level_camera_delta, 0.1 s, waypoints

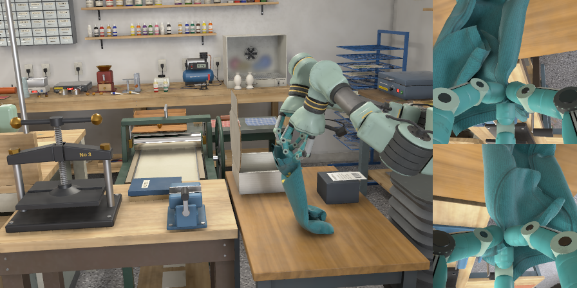R 197 389 1334, -25 93 -26, -12 -30 -95, 1, tips 0 -10 143, 8 4 142, -7 3 142. L 203 389 1236, -28 93 22, 25 30 -92, 2, tips 0 10 143, 7 -4 142, -9 -4 143. Base. Camera 622, -1 27 96, 100 3 0

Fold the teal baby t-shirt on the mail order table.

R474523499500500497514t500520488i475487480m523488481 L474524499500500506515t500480487i476514480m527514478 B500500500
